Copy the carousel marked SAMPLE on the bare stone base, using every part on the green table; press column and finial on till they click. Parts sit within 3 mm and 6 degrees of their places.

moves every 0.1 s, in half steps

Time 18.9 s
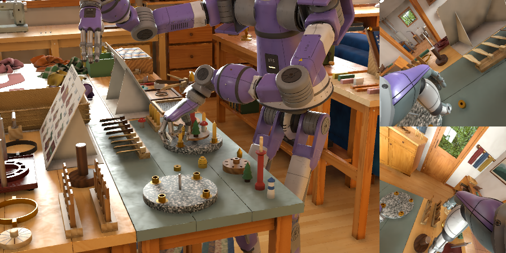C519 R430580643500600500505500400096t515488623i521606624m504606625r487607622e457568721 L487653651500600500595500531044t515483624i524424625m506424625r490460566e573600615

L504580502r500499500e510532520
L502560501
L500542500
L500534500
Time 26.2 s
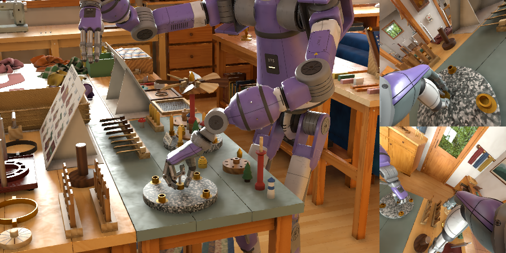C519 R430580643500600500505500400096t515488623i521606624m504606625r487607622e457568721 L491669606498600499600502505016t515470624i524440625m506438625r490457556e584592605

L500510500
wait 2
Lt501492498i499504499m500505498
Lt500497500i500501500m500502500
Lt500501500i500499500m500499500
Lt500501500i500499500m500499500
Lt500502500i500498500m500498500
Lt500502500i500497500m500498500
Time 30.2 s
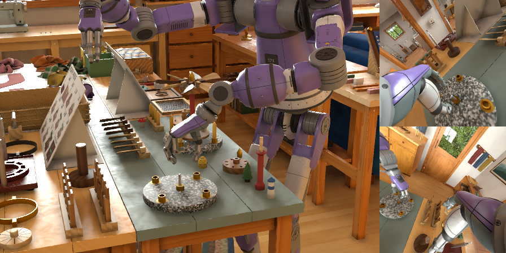C519 R430580643500600500505500400096t515488623i523606624m506606625r490540566e457568721 L496646605498600498600502505044t515483624i523424625m506424626r490460566e593582598

L586412487
L596414487
L596420487
L597418486
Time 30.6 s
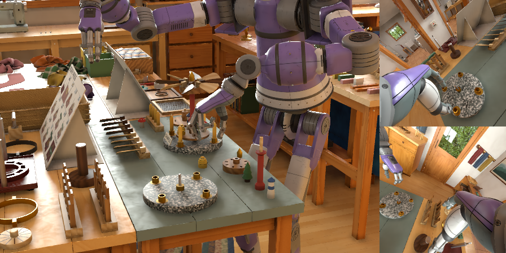C519 R430580643500600500505500400096t515488623i523606624m506606625r490540566e457568721 L514628603498600498600502506044t515483624i523424625m506424626r490460566e613571595

L597416486
L596414487503500497500
L596412487
L594416487
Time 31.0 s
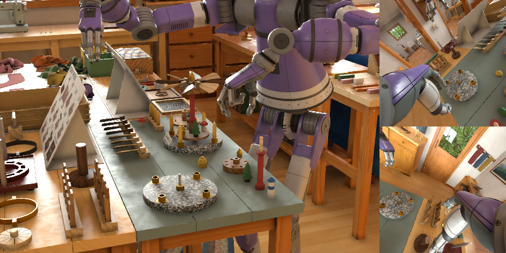C519 R430580643500600500505500400096t515488623i523606624m506606625r490540566e457568721 L534610600499600499600501506044t515483624i523424625m506424626r490460566e634562599

L600418485
L603426482
L609432478
L611446474
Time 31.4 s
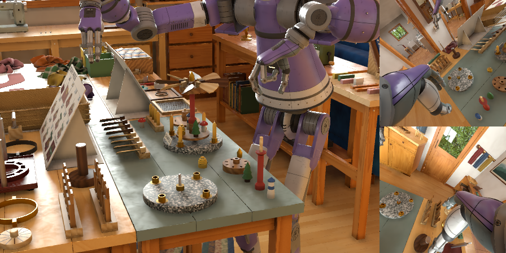C519 R430580643500600500505500400096t515488623i523606624m506606625r490540566e457568721 L556594597499600499600501506044t515483624i523424625m506424626r490460566e653556609

L614462469
L599490471
L574520479
L543538487e521506525
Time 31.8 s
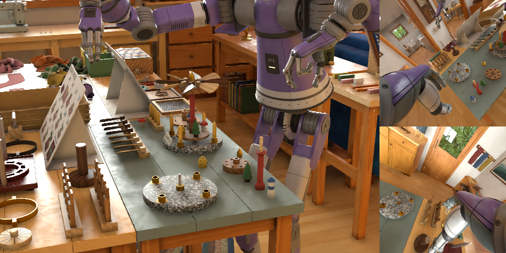C519 R430579643500600500505500400096t515488623i523606624m506606625r490540566e457568721 L576591592499600499600501506044t515483624i523424625m506424626r490460566e666554622

L519536493501500498500
L504524495
hold
L500504500
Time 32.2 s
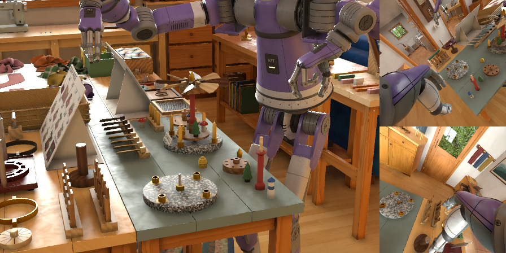C519 R430580643500600500505500400096t515488623i523606624m506606625r490540566e457568721 L578597591500600500600500506044t515483624i523424625m506424626r490460566e667555624

hold
hold
R499502502
R499506513500496500500
R498516532499490502500
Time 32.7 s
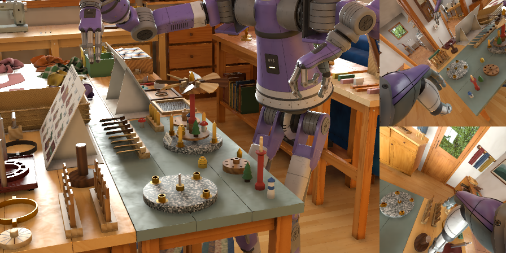C519 R430580644500600500507500400096t515488623i523606624m506606625r490540566e457569722 L578597591500600500600500506044t515483624i523424625m506424626r490460566e667555624

R497526554501482503500e494512550
R498534576503476503500e496512566
R501538598503468503500e500514581
R507538613503462503500e505512595
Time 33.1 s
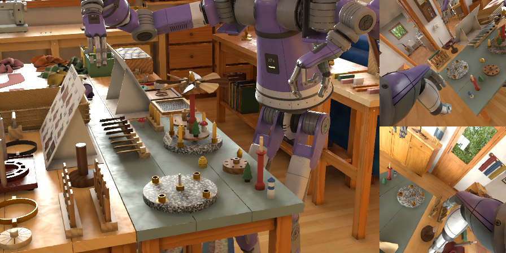C519 R430587662496600501527502404096t515488623i523606624m506606625r490540566e456572735 L578597591500600500600500506044t515483624i523424625m506424626r490460566e667554624

R515538628504456506500e509506608
R527530636504450506500e518494614
R540522638504444506500e525480613
R551512636505440504500e532464612
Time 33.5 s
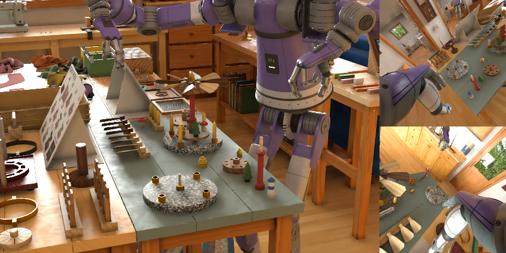C519 R436593690490600501560506420096t515488623i523606624m506606625r490540566e460571759 L578597591500600500600500506044t515483624i523424625m506424626r490460566e667555624

R563502626505438503500
R570492614506438501500
R575486601506440496500
R577480586505442494500
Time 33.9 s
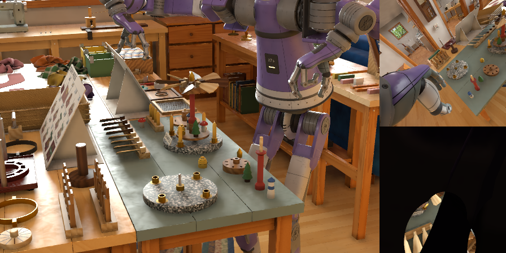C519 R450591712489599500588509453096t515488623i523606624m506606625r490540566e468558779 L578597591500600500600500506044t515483624i523424625m506424626r490460566e667555624

R574478568505446489500
R570478554504452486500e528434526
R559480543504460486500e525436518
R546482528503470488500e518446508
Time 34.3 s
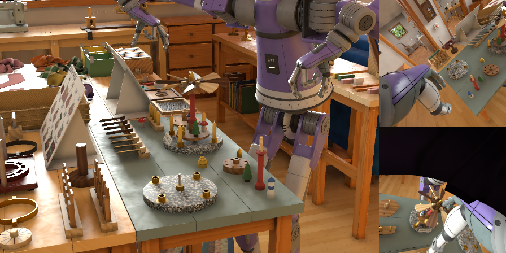C519 R464587723497600500599503483096t515488623i523606624m506606625r490540566e475544786 L578597591500600500600500506044t515483624i523424625m506424626r490460566e667555624

R532488517502480492500
R517494510501490494500
R505498504
hold
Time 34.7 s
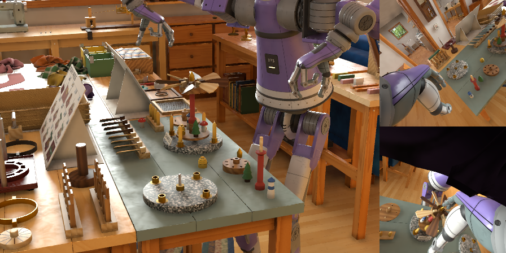C519 R467586725500600500599500490096t515488623i523606624m506606625r490540566e476540787 L578597591500600500600500506044t515483624i523424625m506424626r490460566e667555624

hold
hold
R505482509t500504501i500493501m500496500
R511466525500502500500t500510501i500487501m500490500
R524474557500504500500t500511501i501486501m500488500
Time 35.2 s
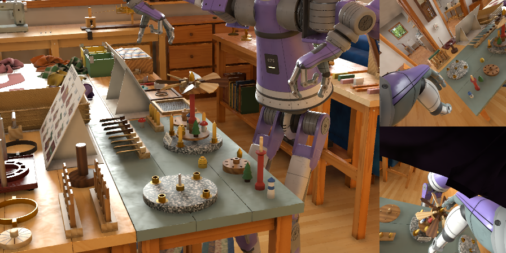C519 R468582727500600500599500489093t515492624i523598625m506602625r490540566e479536788 L578597591500600500600500506044t515483624i523424625m506424626r490460566e667555624

R539500587500508500500t500513500i501488500m500488500
R546532601500510500500t500512500i500489500m500488500
R546560596500510500500t500512500i500489500m500488500
R539586582500512500500t500512500i500496500m500488500
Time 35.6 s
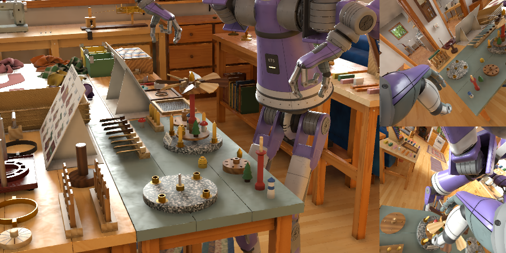C519 R477588746500600499599500483061t515508624i524582626m506586625r490540566e499525798 L578597591500600500600500506044t515483624i523424625m506424626r490460566e667555624

R533600571501514498500t500505500i500495500m500495500e547488517
R530608563503514499500t500503500m500495500
R529610560502514501500t500499500i500499500m500499500
R528610559500512500500t500507499i500497499m500495499r500500499
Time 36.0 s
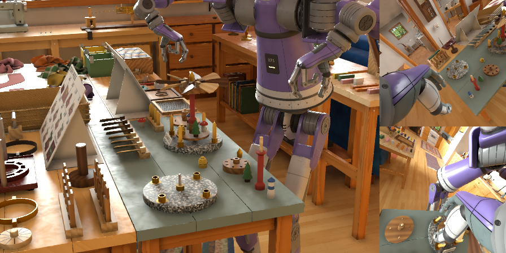C519 R483610760500600500596500473050t515514624i524578626m506578625r490540566e506524802 L578597591500600500600500506044t515483624i523424625m506424626r490460566e667555624

R526610558500512500500t500501500i500499500m500499500
R525614556502512501500t500504500i500497500m500497500
R522614552502512501500t500499500i500501500m500501500
R521614545502512501500r500500501
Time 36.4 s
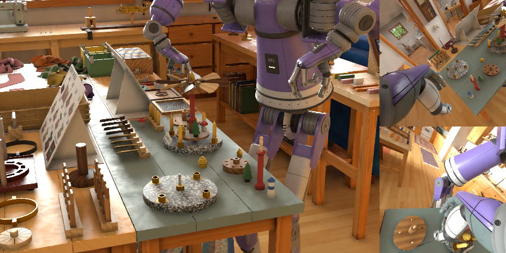C519 R488634771500600500593500464044t515517624i524576625m506576625r490540566e502531803 L578597591500600500600500506044t515483624i523424625m506424626r490460566e667555624

R516610536502510501500i500501500
R510590522500506500500
R504568511 L500500500
R502550505
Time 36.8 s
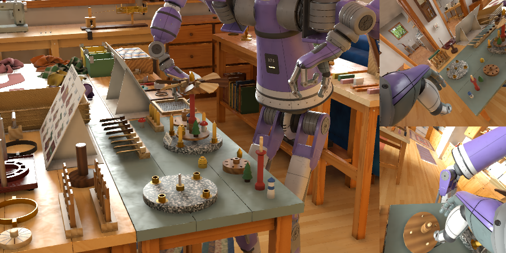C519 R490654777500600499592499460046t515516624i524577625m506577625r490540566e494541801 L578597591500600500600500506044t515483624i523424625m506424626r490460566e667555624

R502536501
R500520500
hold
hold
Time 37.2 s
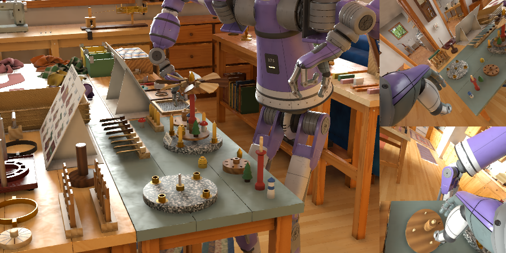C519 R491659777500600500592500460046t515516624i524577625m506577625r490540566e491544800 L578597591500600500600500506044t515483624i523424625m506424626r490460566e667555624

hold
hold
R503510508500502500500
R507522514
R507530514
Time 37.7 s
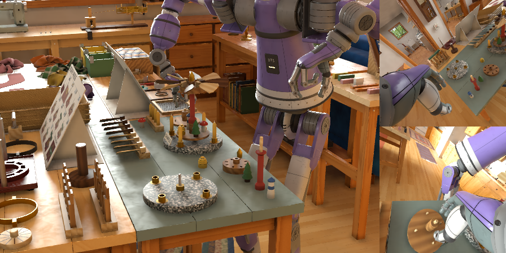C519 R491661778500600500591500459046t515516624i524577625m506577625r490540566e490545800 L578597591500600500600500506044t515483624i523424625m506424626r490460566e667555624

R504534511
R502532505
R499524502502500501500
R498512499
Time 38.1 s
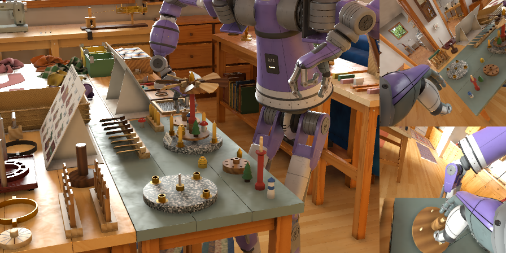C519 R492667780500600500591500459046t515516624i524577625m506577625r490540566e486550798 L578597591500600500600500506044t515483624i523424625m506424626r490460566e667555624

hold
hold
Rt500502500i500497500m500498500
Rt500508500i500492500m500492500
R502500501500498500500t500512500i500488500m500489500
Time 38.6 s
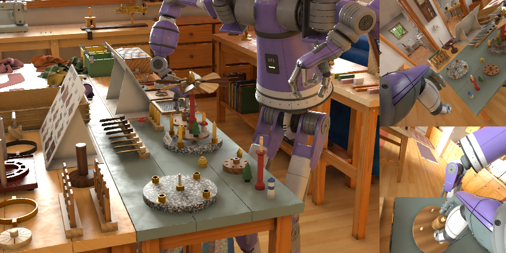C519 R492667780500600500591500459041t515519624i524574625m506575625r490540566e486550798 L578597591500600500600500506044t515483624i523424625m506424626r490460566e667555624

Rt500511500i500488500m500489500
R500500500t500510500i500488500m500489500
Rt500509500i500495500m500490500
Rt500499500i500498499m501500500
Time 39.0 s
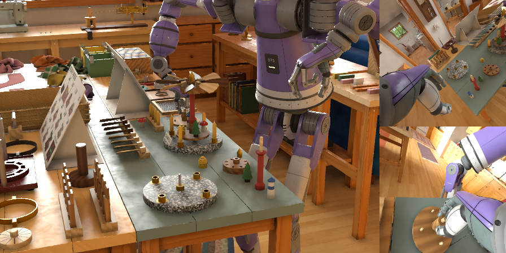C519 R492667780500600500592500460019t515528625i524563626m506563626r490540566e486550798 L578597591500600500600500506044t515483624i523424625m506424626r490460566e667555624

Rt501507498i499495498m500498498r500500498
R500498500t501515495i498491497m500495496r500500497
R500484500t502518494i498491497m500493496
R498464499t502519494i498489497m500492497r500500497
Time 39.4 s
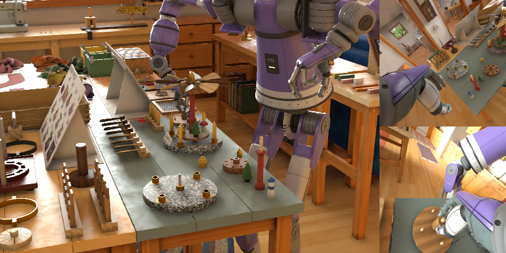C519 R492665780500600500592500460018t515530624i524562625m506563624r490540564e487549798 L578597591500600500600500506044t515483624i523424625m506424626r490460566e667555624

R495442496r500500497
R492422490t502519494i498488496m499491497
R475406473t502521493r500500497
R458400456i498488496
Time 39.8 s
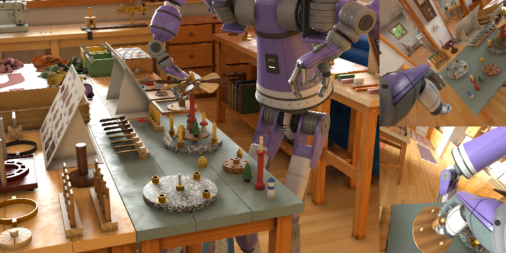C519 R488648776499600500592501460017t515530624i524562625m506562625r490540560e495539802 L578597591500600500600500506044t515483624i523424625m506424626r490460566e667555624

R441406437r500501497
R430420423498502499500
R419440414
R415454408500504500500r500501498
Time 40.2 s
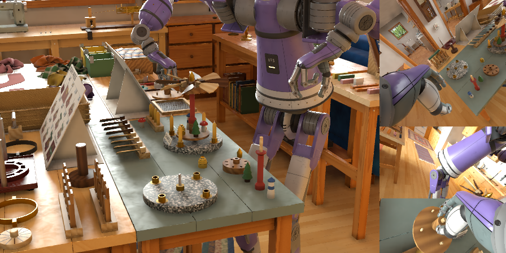C519 R473633760500600500591500459017t515530624i524562626m506562625r490541558e494537801 L578597591500600500600500506044t515483624i523424625m506424626r490460566e667555624

R416464401
R420470397
R427476387498502499500
R436480382
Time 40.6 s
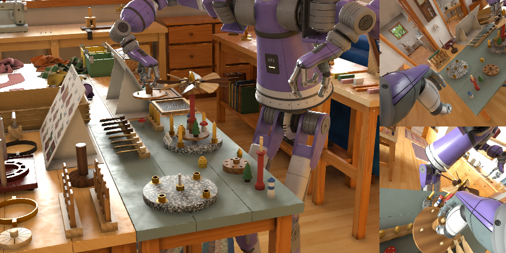C519 R457627738501600500591500458017t515530624i524562626m506562625r490542556e481547793 L578597591500600500600500506044t515483624i523424625m506424626r490460566e667555624

R449484377499504502500
R460488373
R472492370499504502500
R482494368
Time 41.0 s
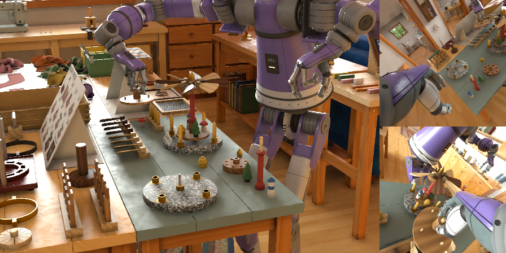C519 R450625711500600500589500455017t515530624i524562626m505562625r490542556e468560779 L578597591500600500600500506044t515483624i523424625m506424626r490460566e667555624

R493498369500504500500
R501502366e460542402
R510504370499502502500e468530403
R515504368499502502500
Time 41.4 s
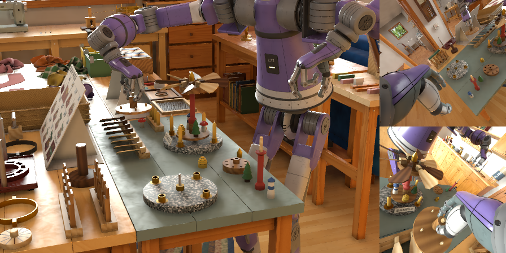C519 R450625684500600501589500454017t515530624i524562626m505562625r490542556e460570759 L578597591500600500600500506044t515483624i523424625m506424626r490460566e667555624

R524506368499504502500
R529506370
R538506376499502502500
R545506380499504502500e502512400
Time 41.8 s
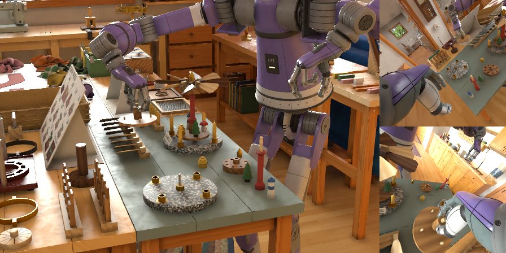C519 R457626656500600501588500452017t515530624i524562626m505562625r490542556e457576736 L578597591500600500600500506044t515483624i523424625m506424626r490460566e667555624

R553506381e508508402
R560504385497502501500e516506404
R570506387e523508403
R576508390498502499500t504521493r500501500e531508404
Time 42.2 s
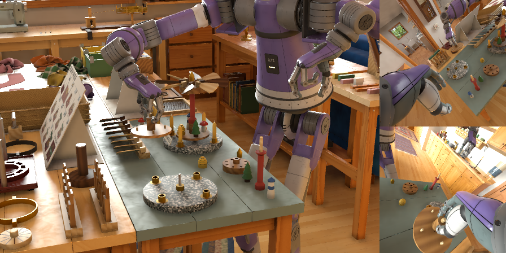C519 R471627632500600501587500451017t515530624i524562626m505562625r490542556e461577715 L578597591500600500600500506044t515483624i523424625m506424626r490460566e667555624

R575518396e538510408
R577524397e546510405
R572544406e556516409
R562562419
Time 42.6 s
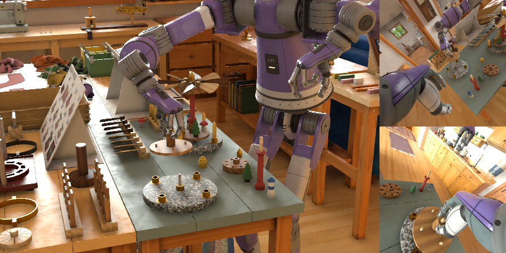C519 R486634612501600501587500450017t516530624i524562626m505562625r490543556e470579695 L578597591500600500600500506044t515483624i523424625m506424626r490460566e667555624

R540566446
R522562473
R507550490
R501538498
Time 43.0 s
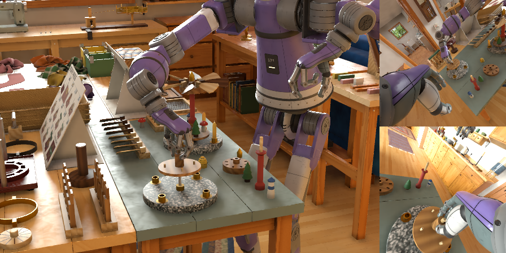C519 R490646606501600501587500450017t516530624i524562626m505562625r490543556e480584685 L578597591500600500600500506044t515483624i523424625m506424626r490460566e667555624

R498520499
R499510502499500502500
hold
R499500502
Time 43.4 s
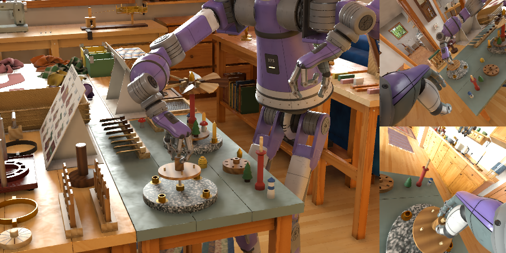C519 R490648606500600500587500450017t516530624i524562626m505562625r490543556e481586685 L578597591500600500600500506044t515483624i523424625m506424626r490460566e667555624

hold
hold
R501500498502500501500
R501502498505500503500t502521493i497487496
R501504498507498503500
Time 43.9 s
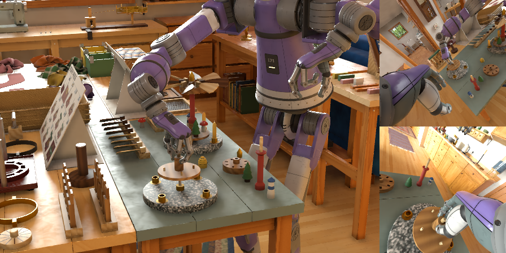C519 R490648606499600503587502450017t516530624i524562626m505562625r490543556e481585684 L578597591500600500600500506044t515483624i523424625m506424626r490460566e667555624

R501506498
R503506499
R502506501
R500506500
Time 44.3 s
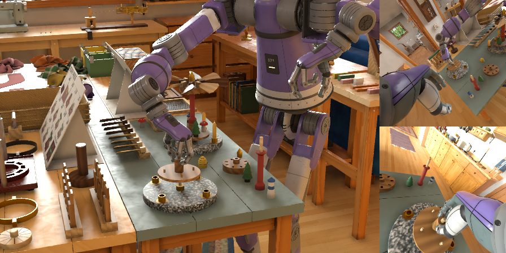C519 R490649606498600504587504451017t516530624i524562626m505562625r490543556e483585683 L578597591500600500600500506044t515483624i523424625m506424626r490460566e667555624

R500506500
R500500500
hold
hold
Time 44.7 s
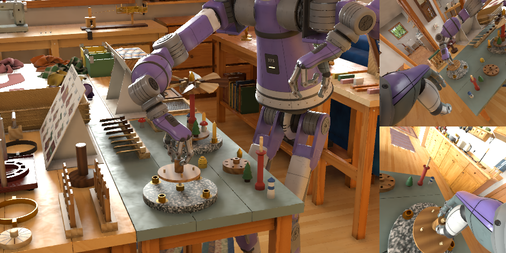C519 R490649606498600504587504451017t516530624i524562626m505562625r490543556e483585682 L578597591500600500600500506044t515483624i523424625m506424626r490460566e667555624

hold
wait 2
R500494500
R500490500t501521493
R500490500
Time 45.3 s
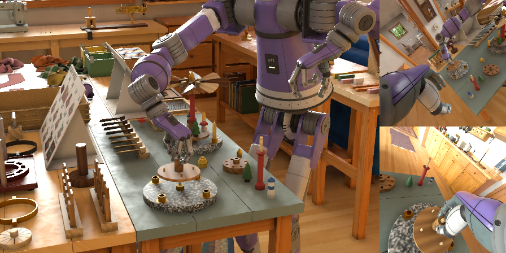C519 R490648606498600504587504451017t515530624i524562626m505562625r490543556e483585683 L578597591500600500600500506044t515483624i523424625m506424626r490460566e667555624

hold
hold
hold
hold
R502502501501502498500
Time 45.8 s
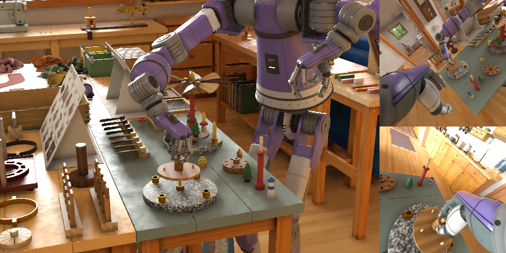C519 R490648606498600504587504451017t515530624i524562626m505562625r490543556e482585683 L578597591500600500600500506044t515483624i523424625m506424626r490460566e667555624

R502504501502504496500
R502506501503504495500
R502506501
R502506501
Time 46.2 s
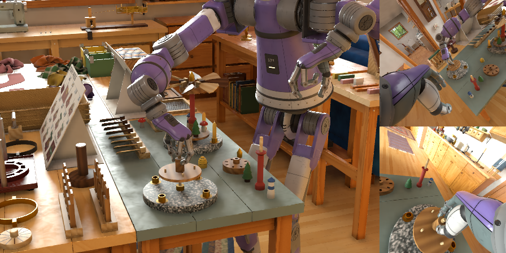C519 R491649606501600505586502449017t515530624i524562626m505562625r490543556e483585682 L578597591500600500600500506044t515483624i523424625m506424626r490460566e667555624

R500506500
R498508499
R500510500
R500510500
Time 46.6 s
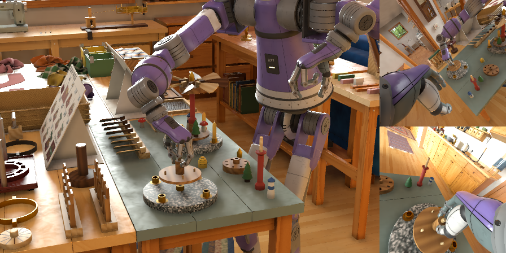C519 R491651606501600505586502449017t515530624i524562626m505562625r490543556e484586682 L578597591500600500600500506044t515483624i523424625m506424626r490460566e667555624

R500510500
R500510500
R500510500
R500512500
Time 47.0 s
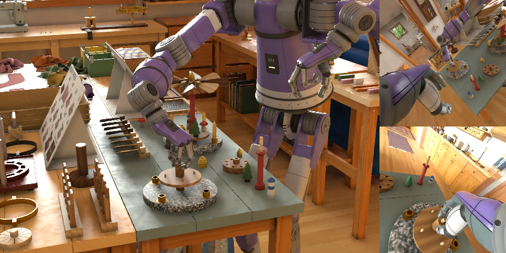C519 R491653606501600505586502449017t515530624i524562626m505562625r490543556e485587681 L578597591500600500600500506044t515483624i523424625m506424626r490460566e667555624

R500512500
R500512500
R500510500
R500510500
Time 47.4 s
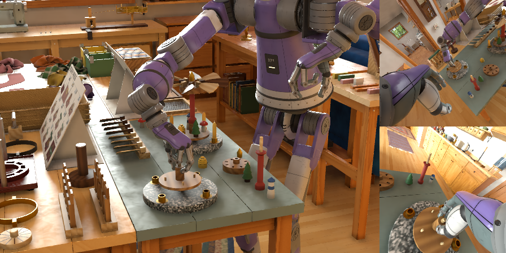C519 R491656606501600505586502449017t515530624i524562626m505562625r490543556e487587680 L578597591500600500600500506044t515483624i523424625m506424626r490460566e667555624

R500510500t503521493
R500510500m501493498
R500512500
R500508500
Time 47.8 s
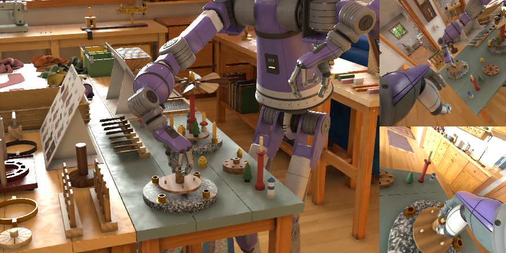C519 R491658606501600505586502449017t515530624i524562626m506562625r490543556e489588679 L578597591500600500600500506044t515483624i523424625m506424626r490460566e667555624

R500504500
hold
hold
R500502500500502500500t502516495i498490496m500494497
Rt501505499i499497499m500498499
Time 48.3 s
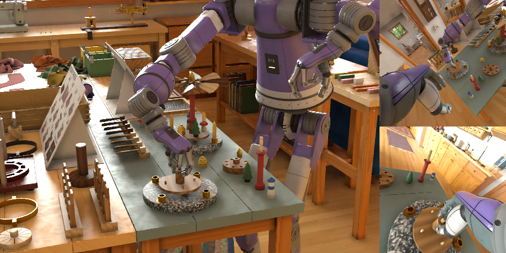C519 R491658606501600505586502449018t515529624i524562626m507562625r490543556e489588679 L578597591500600500600500506044t515483624i523424625m506424626r490460566e667555624

Rt500499500i500501500m500501500
R500500500t500499500i500501500m500501500
Rt500498500i500502500m500502500
Rt500498500i500502500m500502500
Rt500495500i500507500m500506500r500499501
R500490500t500490500i500512500m500511500r500499505
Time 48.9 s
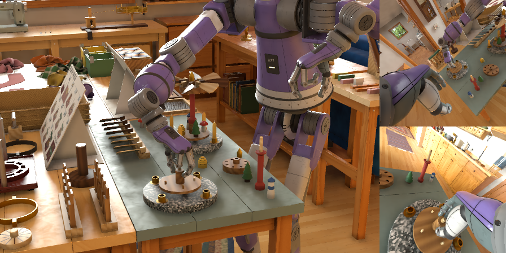C519 R491658606501600505586502448029t514524624i524568626m507568625r490543557e489588679 L578597591500600500600500506044t515483624i523424625m506424626r490460566e667555624

R500476500t501490500i500511500m500511500r500497506
R500462500t501494500r500498507
R499458502r500499505
R491450514
